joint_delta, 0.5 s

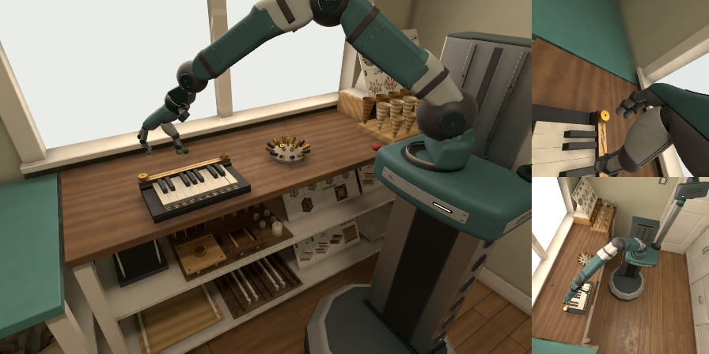R joints 43 45 79 18 -10, 571 -470 167, -6 -8 -99, 81 -58 0, 72, tips 15 5 124, 24 89 125, 7 94 125. Torso joints 648. Base. Camera 715 357 574, -42 -73 -54, -87 50 0

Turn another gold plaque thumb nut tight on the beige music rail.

R488668275529330474t500513500i500487500m500484500
